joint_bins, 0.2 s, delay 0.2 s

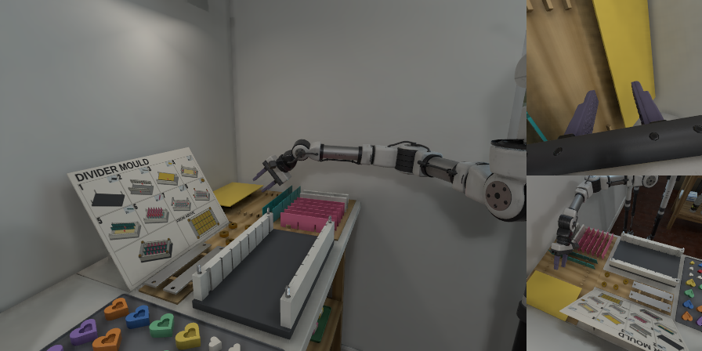R joints 62 91 -87 73 -102 45 -75, 968 -267 90, 76 1 -65, 65 0 76, 47. Torso joints 581. Base. Camera 481 731 397, 42 -88 -24, -91 -42 -3

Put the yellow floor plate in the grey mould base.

127 127 128 126 128 127 127 109 128 128 128 128
